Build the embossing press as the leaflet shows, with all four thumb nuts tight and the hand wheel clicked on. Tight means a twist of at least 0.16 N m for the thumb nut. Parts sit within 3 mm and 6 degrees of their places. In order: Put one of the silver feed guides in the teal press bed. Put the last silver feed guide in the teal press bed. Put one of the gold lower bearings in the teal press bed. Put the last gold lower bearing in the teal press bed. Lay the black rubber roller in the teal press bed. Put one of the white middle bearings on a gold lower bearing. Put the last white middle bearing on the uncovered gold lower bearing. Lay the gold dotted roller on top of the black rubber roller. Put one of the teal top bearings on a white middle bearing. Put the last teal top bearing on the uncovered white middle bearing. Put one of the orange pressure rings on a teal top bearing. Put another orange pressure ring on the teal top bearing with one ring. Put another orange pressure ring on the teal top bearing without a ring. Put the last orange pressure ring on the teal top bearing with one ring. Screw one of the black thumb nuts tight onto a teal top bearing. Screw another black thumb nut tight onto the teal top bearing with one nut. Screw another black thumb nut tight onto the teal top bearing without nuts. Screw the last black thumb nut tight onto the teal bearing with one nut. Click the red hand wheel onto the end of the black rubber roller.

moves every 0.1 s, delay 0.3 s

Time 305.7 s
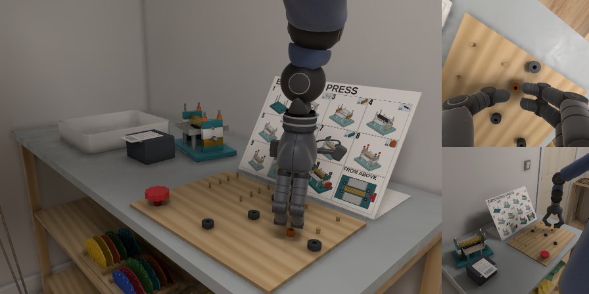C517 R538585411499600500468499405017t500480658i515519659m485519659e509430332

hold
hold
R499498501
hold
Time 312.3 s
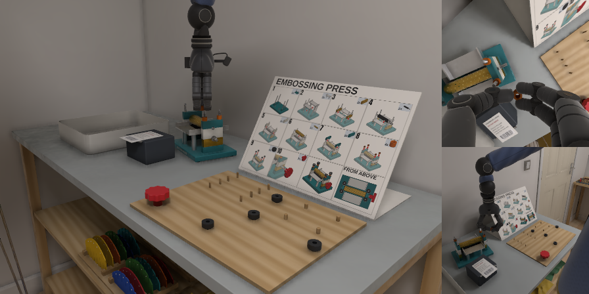C517 R485551531500600501507501400002t500486658i515510660m485511660e516424433

R477491548501497500500
R477494549501496500500e477499546
R479499546500496499500
R483511536500495499500
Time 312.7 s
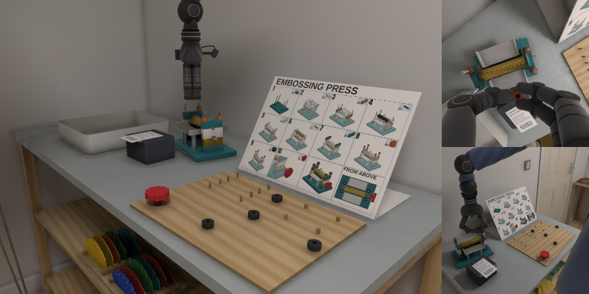C517 R477548550500600500512500401002t500486658i515510660m485511660e507423454

R488521523501495500500
R495515510
R498504502
hold
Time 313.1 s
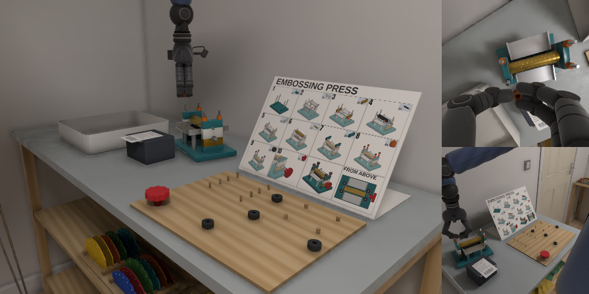C517 R469554566500600500519500402002t500486658i515510660m485511660e498426470

hold
hold
R499501502499500499500
R501502504
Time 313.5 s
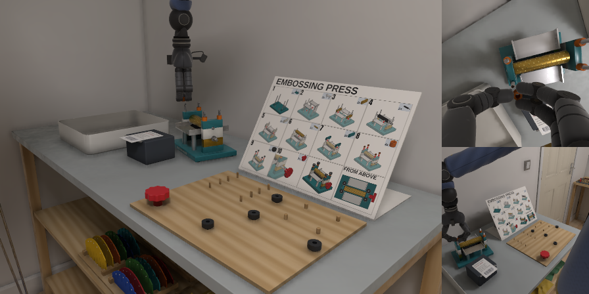C517 R470554566500600501519501402002t500486658i515510660m485511660e497427470

R501502505499500499500
R501501504498500499500
R501501504
R500502503499500499500
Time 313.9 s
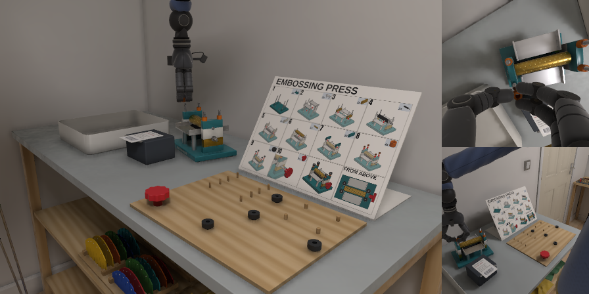C517 R470555568501600499519499402002t500486658i515510660m485511660e496427472

R499503501
R499504501
R499504500
R498504500
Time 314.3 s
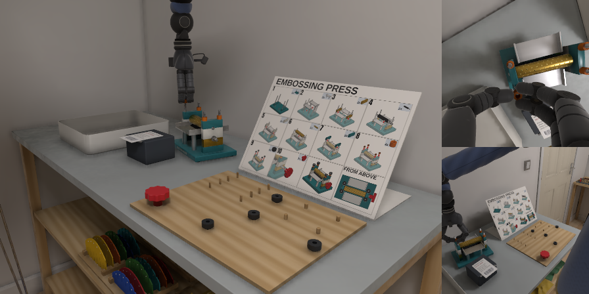C517 R471556569502600497519497402002t500486658i515510660m485511660e494428475

R498505500
R498505500
R498504500
R498504500
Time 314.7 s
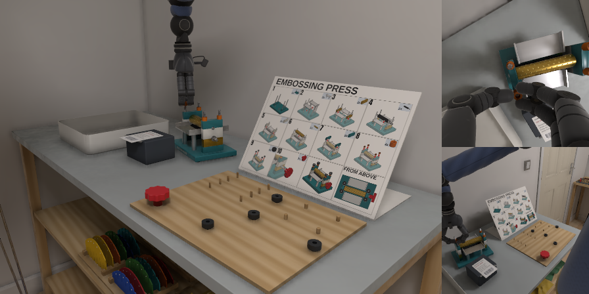C517 R471559569502600497519497402002t500486658i515510660m485511660e493429475

R499505500
R499505500
R499504500
R499504500
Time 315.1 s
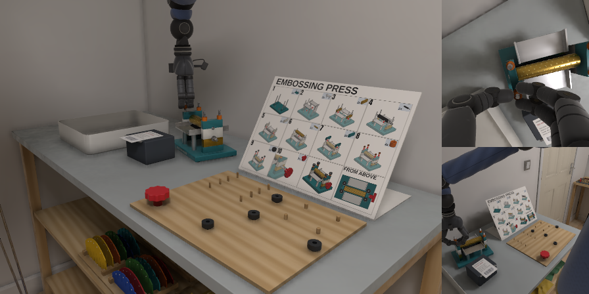C517 R471562569502600497519497402002t500486658i515510660m485511660e493431476

R498504500
R498502500
R499500500
R499499500
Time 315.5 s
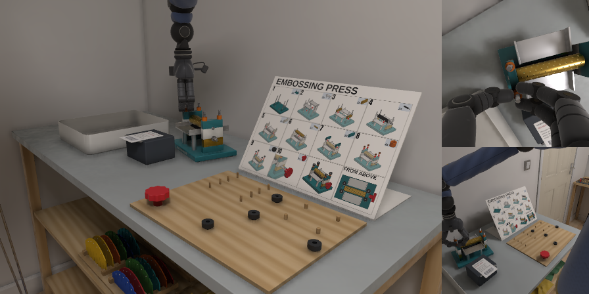C517 R471564569502600497519497402002t500486658i515510660m485511660e492433476

hold
hold
hold
hold
hold
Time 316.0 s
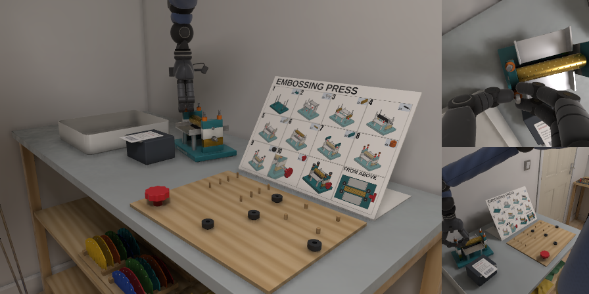C517 R471564569502600498519497402003t500486658i515511660m485511660e492433476

Rt500502499i500499499m500499499
Rt500498500i500503500m500503500
Rt500495500i500507500m500507500
Rt500494501i500508501m500508501
Rt500494501i500507501m500507501
Rt500497500m500503500
Rt500499500i500502500
hold
R498490500
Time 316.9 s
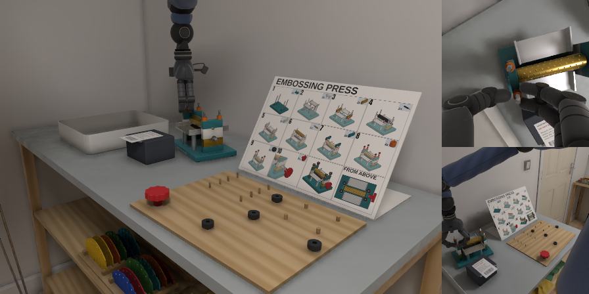C517 R471564569502600497519497402017t500479658i515519660m485519660e492433476

R498476500
R499466500
R499465500e502471501
R499474500e499471504
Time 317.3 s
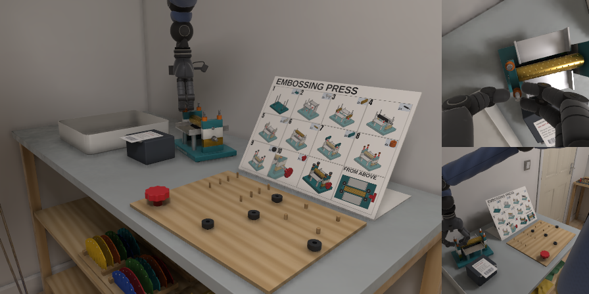C517 R471557569502600498519497402018t500479659i515519660m485519660e493430475

R498487501e497486506
Re497498505
hold
hold
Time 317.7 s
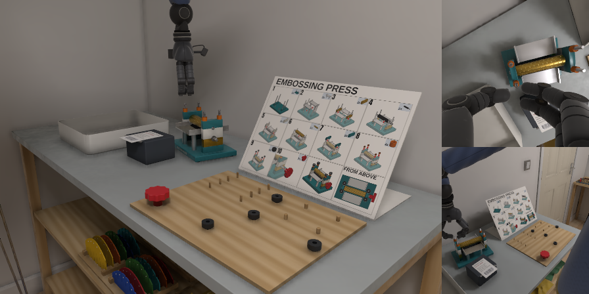C517 R471549569502600498519497402018t500479659i515519660m485519660e494419475

Rt500497503i500502503m500503503
Rt500483514i500517513m500517513
Rt500460520i500543520m500543520
Rt500444515i500558515m500558515
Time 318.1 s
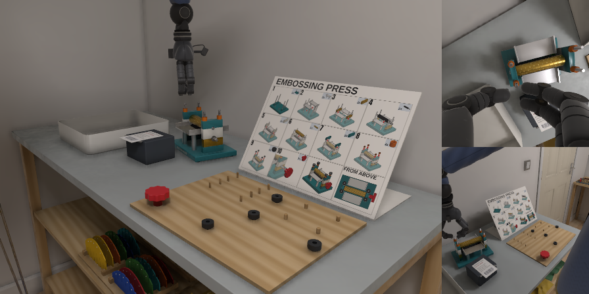C517 R471549569502600497519497402021t500477661i515521662m485521662e494419476

R499499500t500450504i500551504m500551504
Rt500469498
Rt500485497i500513497m500513497
hold
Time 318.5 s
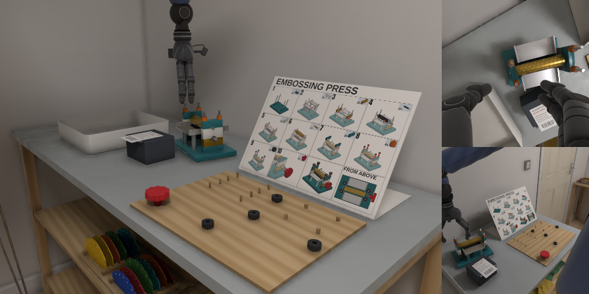C517 R471549569502600497519497402143t500417679i515583680m485583680e494419476

hold
R505488487t500508500i500492500m500491500
R513479473t500512500i500488500m500488500
R520484461500500501500t500511499i500490499m500489499
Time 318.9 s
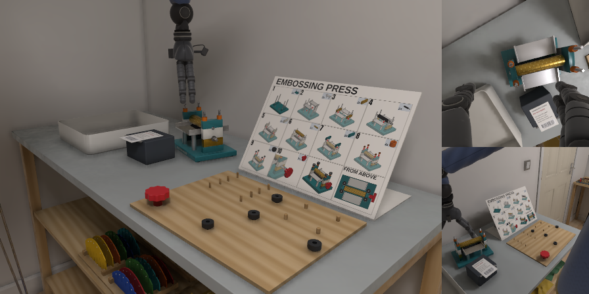C517 R471549569502600498519497402152t500408677i515590678m485590678e494419476

R523496454t500508499i500490499m500490499
R525502452t500506500i500490500m500489500
R524505453500500500500t500506500i500488500m500488500
R523507454t500507500i500488500m500487500
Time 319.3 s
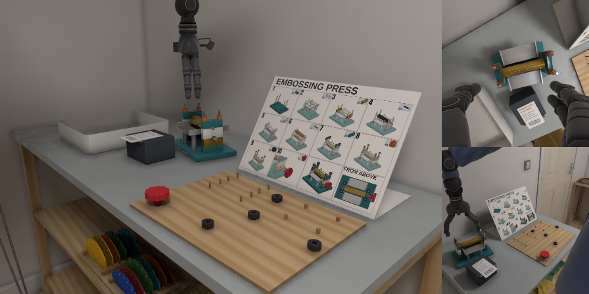C517 R479543553502600498519498402132t500422677i515576678m485575678e505414460

R523507453t500507500i500489500m500488500e518501457
R524507453500500501500t500508500i500488500m500488500e517499456
R524507453t500508500i500488500m500488500
R524507452t500509500i500488500m500488500
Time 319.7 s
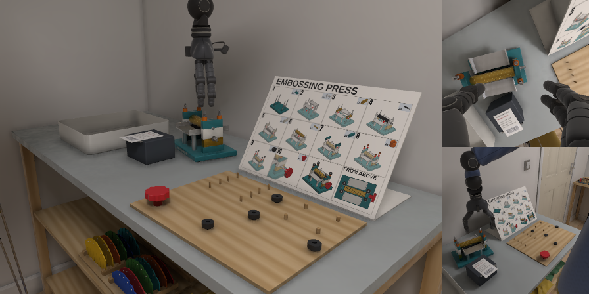C517 R491547532502600499519498402108t500430677i515562678m485560678e514414439

R524508452t500509500i500488500m500488500
R524506454t500510500i500488500m500488500
R523506454t500510500i500488500m500488500
R523507453500500500500t500509500i500488500m500488500e506500456
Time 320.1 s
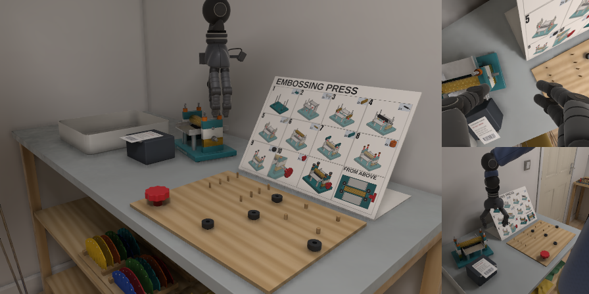C517 R503550511501600499519499402083t500441677i515547678m485546678e520414418

R524507453t500511500i500488500m500488500
R524506453t500512500i500488500m500490500
R524506453500500501500t500512500i500494500m500495500
R524507453t500513500i500495500m500497500
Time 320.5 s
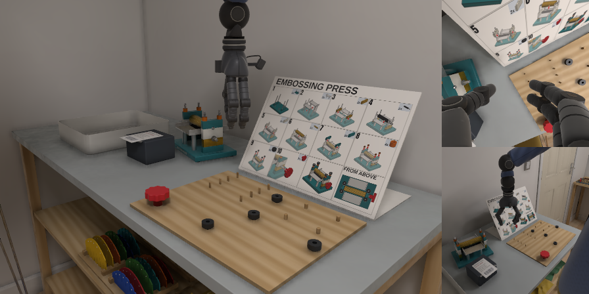C517 R514554490501600499519499402057t500453677i515533678m485531678e523414398

R523508453t500513500i500498500e498501460
R523511454t500502499i500497499m500497500
R523514457t500503498i500496499m500495499
R520523460t500502500i500499500m500499500
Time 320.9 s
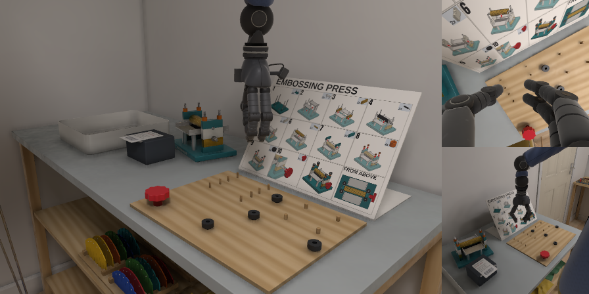C517 R525558468500600499520499402034t500469677i515525678m485525678e522414378

R516532467501500500500t500507499i500498499m500499499
R509537481t500506499i500498499m500499499e498520494
R502536493t500501500i500502500m500502500e500520507
R499522500t500499501i500503501e501513510
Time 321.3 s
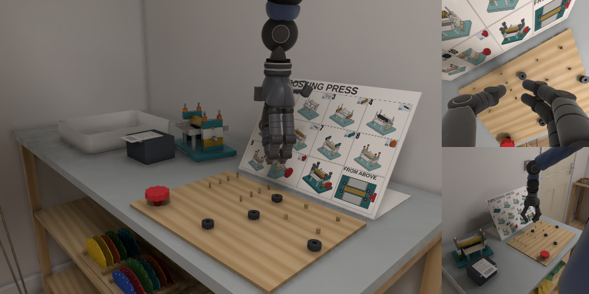C517 R536571450499600500520500402026t500474676i515522677m485522677e520419365

R498506501m500502501e500505502
Rm500501501
hold
hold
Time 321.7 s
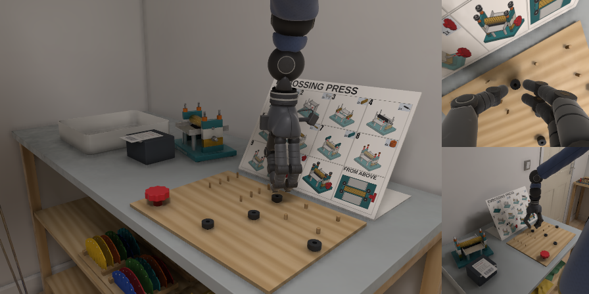C517 R536580449499600500520500402028t500474676i515524678m485524677e520424367

hold
hold
R499498502
hold
